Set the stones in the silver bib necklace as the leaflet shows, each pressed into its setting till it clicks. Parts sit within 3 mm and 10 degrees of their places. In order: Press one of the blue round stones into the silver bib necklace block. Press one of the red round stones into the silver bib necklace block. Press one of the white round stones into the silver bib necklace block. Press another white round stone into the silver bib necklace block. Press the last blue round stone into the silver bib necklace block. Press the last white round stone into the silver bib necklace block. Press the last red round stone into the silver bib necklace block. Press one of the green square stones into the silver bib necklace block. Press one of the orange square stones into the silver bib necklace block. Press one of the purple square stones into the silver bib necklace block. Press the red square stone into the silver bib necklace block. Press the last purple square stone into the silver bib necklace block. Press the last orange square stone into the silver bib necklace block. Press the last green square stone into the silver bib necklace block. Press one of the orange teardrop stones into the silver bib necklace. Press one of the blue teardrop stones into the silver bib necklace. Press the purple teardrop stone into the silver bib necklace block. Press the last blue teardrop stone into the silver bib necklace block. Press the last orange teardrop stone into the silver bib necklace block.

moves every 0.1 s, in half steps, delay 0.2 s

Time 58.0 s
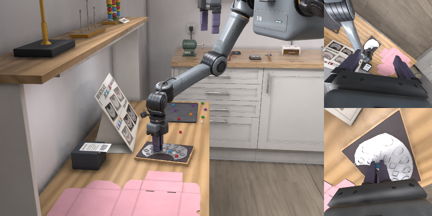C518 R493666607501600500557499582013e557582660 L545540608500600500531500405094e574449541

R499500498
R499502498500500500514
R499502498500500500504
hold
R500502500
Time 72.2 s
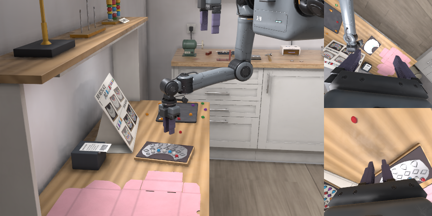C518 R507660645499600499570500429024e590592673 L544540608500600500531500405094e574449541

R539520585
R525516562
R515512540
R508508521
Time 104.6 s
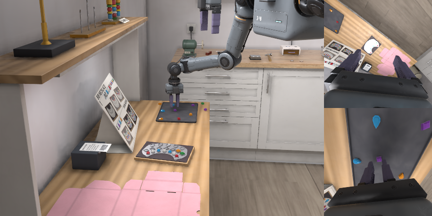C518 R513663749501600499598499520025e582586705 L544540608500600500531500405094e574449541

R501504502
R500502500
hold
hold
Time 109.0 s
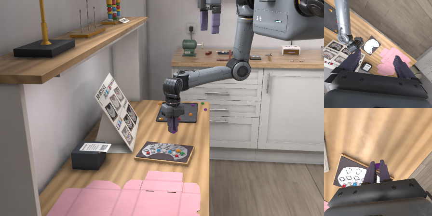C518 R510658637501600501589499546014e588592675 L544540608500600500531500405094e574449541

R499504419
R498506440498496501500
R498508461
R500510477500498500500
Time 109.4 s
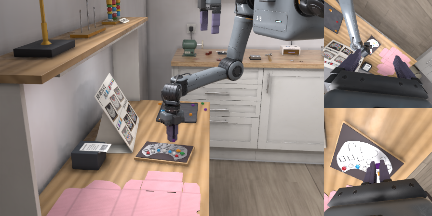C518 R509658616501600500587500550014e578591669 L544540607500600500531500405094e574449541

R501510487
R500510494
R499506498
R500504500
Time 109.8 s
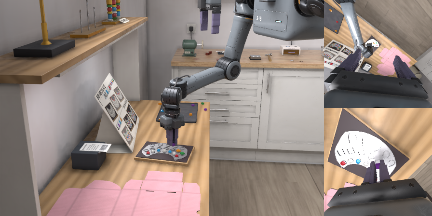C518 R509661611501600500586499551014e574590667 L544540607500600500531500405094e574449541

hold
hold
hold
R500506500
R500512500
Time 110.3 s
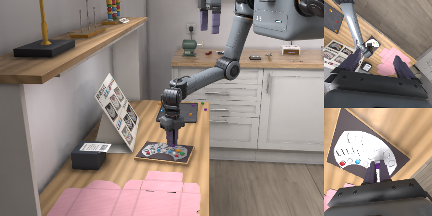C518 R509661611501600500586500551014e574589667 L544540607500600500531500405094e574449541

R501512502
R500510500
R500510500e502500499
R498510501e504500499
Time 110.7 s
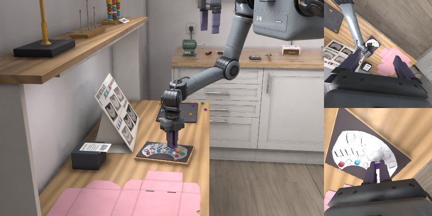C518 R509663611501600500586500551014e573589668 L544540607500600500531500405094e574449541

R500508500
R500506500
R500504500
R500504500
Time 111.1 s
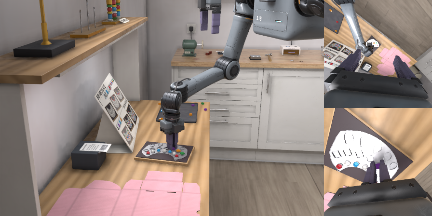C518 R508665611501600500586499551014e573589668 L544540607500600500531500405094e574449541

hold
hold
R499502498
R499500498
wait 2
R499502498
R499502498500500500515
R499504498500500500504
hold
R500502500
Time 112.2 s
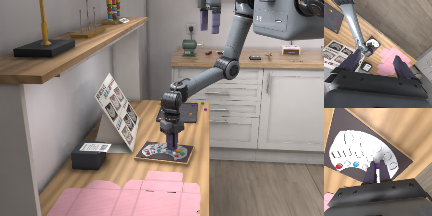C518 R509665611501600500586499551014e573589667 L544540608500600500531500405094e574449541

hold
hold
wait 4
R501502502
hold
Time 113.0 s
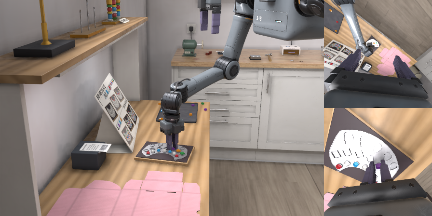C518 R508666611501600500586499551018e573589667 L544540607500600500531500405094e574449541

hold
R501492502
R502480506500500500500
R502470516
R503468534500504500507
R505478565500508500500
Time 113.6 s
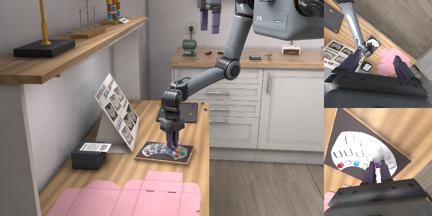C518 R509663612501600500586500551018e574589668 L544540607500600500531500405094e574449541

R509488593500510500500
R511494617500512500500
R510498628500514500500
R510502630500514500500
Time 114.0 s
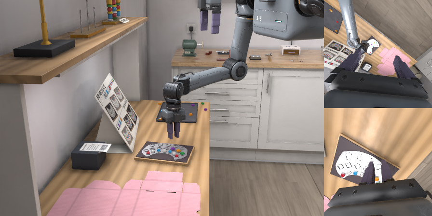C518 R510658629500600499589500546025e583591672 L544540607500600500531500405094e574449541

R512502629502514499500
R511502632502516499500
R509500634500516500500
R509502634500514500500
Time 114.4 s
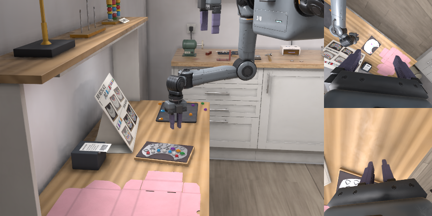C518 R513658658501600499593500536025e595592677 L545540607500600500531500405094e574449541

R509506632502514499500
R506510631502514499500
R507512626502514499500
R507516612502512499500
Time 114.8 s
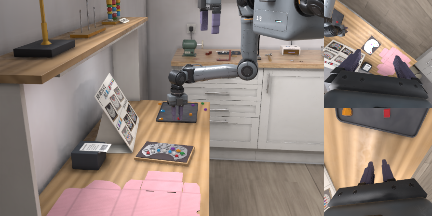C518 R516659687500600499597500525025e599592677 L545540607500600500531500405094e574449541

R507518594500510500500
R506516569500508500500
R504512545
R502510524
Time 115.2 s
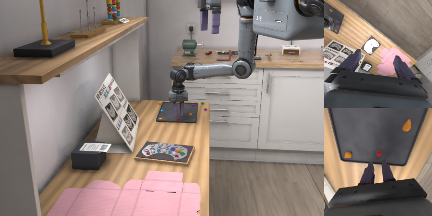C518 R518663708501600499599499517025e596592684 L544540608500600500531500405094e574449541

R501506510
R501504502500502500500
hold
hold
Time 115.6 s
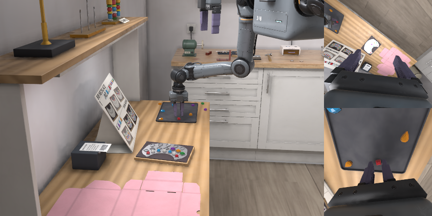C518 R518665715501600499599499515025e595591688 L544540608500600500531500405094e574449541

hold
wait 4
R499508498
R499516498500498500500
R501516502
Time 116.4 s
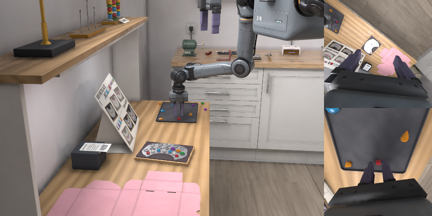C518 R518665715501600499599500515025e595591688 L544540607500600500531500405094e574449541

R501514502
R500510500
R499506498
hold
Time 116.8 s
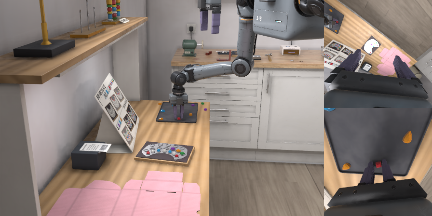C518 R518669715501600499599499516025e596591691 L544540608500600500531500405094e574449541

hold
R500500500501500502475
hold
hold
hold
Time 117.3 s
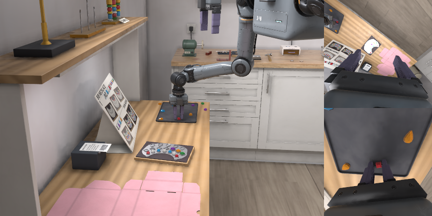C518 R518669715500600499599500516025e596591691 L544540607500600500531500405094e574449541

hold
hold
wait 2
R500488500
R499476496
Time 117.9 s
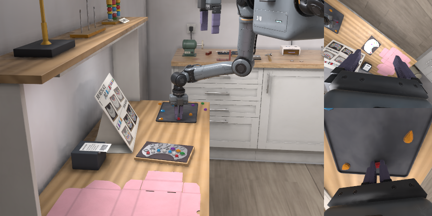C518 R518669715500600499599500516014e597591691 L544540607500600500531500405094e574449541

R498470484
R496468468499496498500
R492470438499492498500
R486472411500490500500
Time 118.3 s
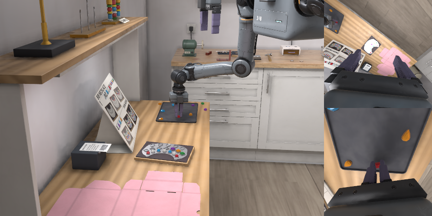C518 R518665713500600499599500516014e596591688 L544540608500600500531500405094e574449541

R485478390500488500500
R485486384500488500500
R482492381500488500500
R479494377500486500500
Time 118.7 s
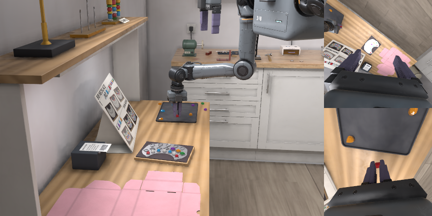C518 R516659699500600500598500522014e597592679 L544540607500600500531500405094e574449541

R479496375500486500500
R481498377498486501500
R485500374498486501500
R484502372498486501500
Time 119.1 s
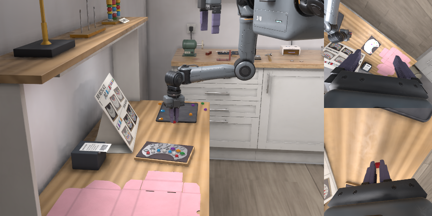C518 R511657668500600501595499533014e594592677 L544540607500600500531500405094e574449541

R483500376500488500500
R483500382500488500500
R484502395498488501500
R486504409498490499500
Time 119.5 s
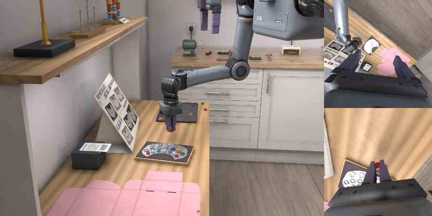C518 R507657640500600500591500542014e585592675 L544540608500600500531500405094e574449541

R488506426498492499500
R491508444500494500500
R494510464501496502500
R496510478
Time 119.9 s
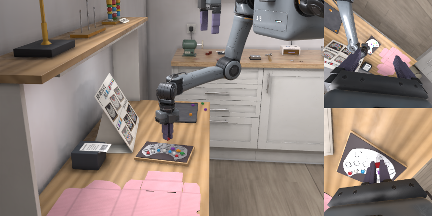C518 R503658620501600500587499549014e574589668 L544540607500600500531500405094e574449541

R497510488498498501500
R498508492
R499504496
R500502500
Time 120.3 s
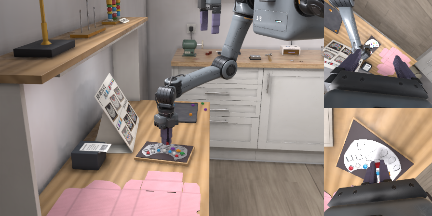C518 R502661614500600500586500551014e570588667 L544540608500600500531500405094e574449541

R500502500
R500502500
hold
hold
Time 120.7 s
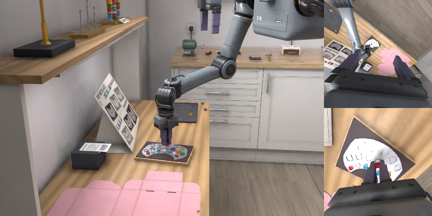C518 R502661614500600500586500551014e569588667 L544540608500600500531500405094e574449541

R498504501
R498510501
R498512501
R498512501
R500510500
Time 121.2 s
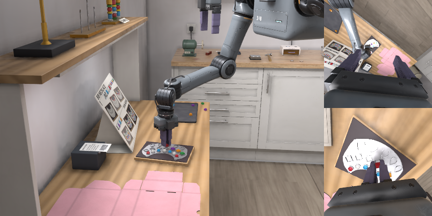C518 R502662614500600499586500551014e568588667 L544540607500600500531500405094e574449541

R501508502
R502508501
R500510500
R500506500
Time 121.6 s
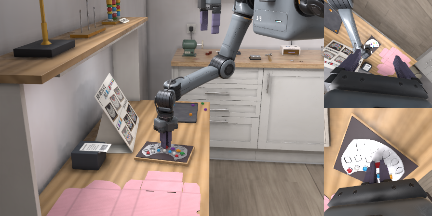C518 R501664614500600499586500551014e568587667 L544540607500600500531500405094e574449541

hold
hold
R500502500
R500500500
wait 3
R499502498500500500515
R499502498500500500504
hold
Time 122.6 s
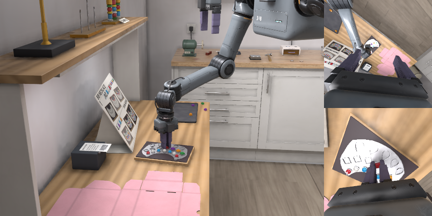C518 R502665614500600500586500551014e567587668 L544540608500600500531500405094e574449541

hold
hold
hold
hold
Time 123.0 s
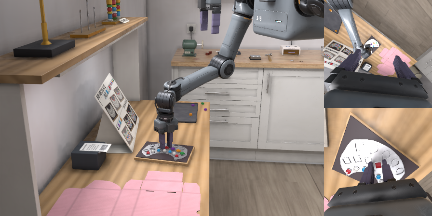C518 R502666614500600500586500551025e567587667 L544540607500600500531500405094e574449541

hold
R502490499
R503478503
R504470515500504500500
R507470533500510500507
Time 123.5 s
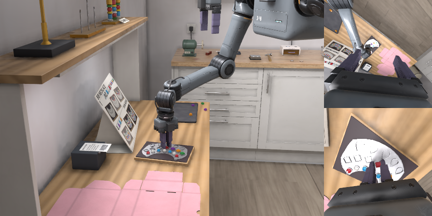C518 R502664614500600499586500551018e568588667 L544540607500600500531500405094e574449541

R513480565501520498500
R521490592501528498500
R524498614500534500500
R528500625500538500500
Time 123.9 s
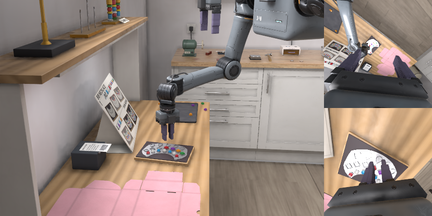C518 R504658624501600500591499541025e575590669 L544540607500600500531500405094e574449541

R529500629500540500500
R526500626500540500500
R527500630502540499500
R529500631502538499500
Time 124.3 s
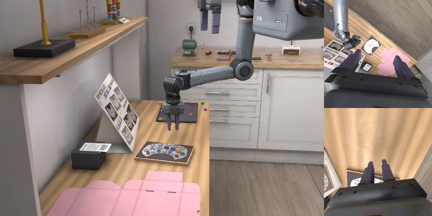C518 R511658652500600499599500513025e591592676 L544540607500600500531500405094e574449541

R529500631502538499500
R527500630502538499500
R529498631500540500500
R533498630500540500500
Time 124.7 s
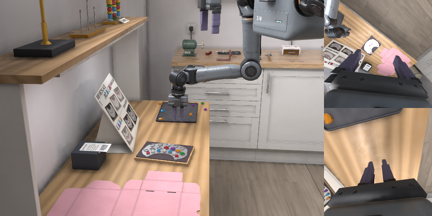C518 R517658681500600499599499483025e602592675 L545540607500600500531500405094e574449541

R532498626502538499500
R526498628502538499500e483502498
R526498628502540499500
R528500627502540499500
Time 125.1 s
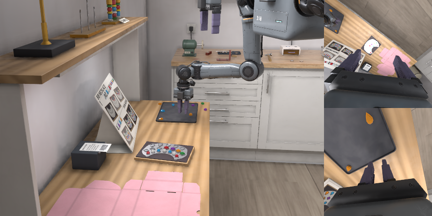C518 R525658709500600499589499455025e603592672 L545540607500600500531500405094e574449541

R529502629502540501500
R528506627501540502500
R530514625500538500500
R525518624502538499500
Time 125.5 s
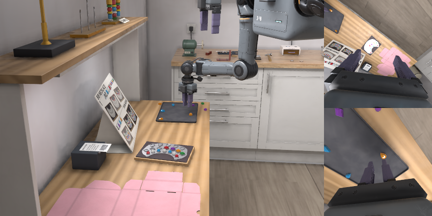C518 R532658738500600499571500430025e596592676 L544540608500600500531500405094e574449541

R522518612502534499500
R517518593502528499500
R509516566502520499500
R506514544502512499500
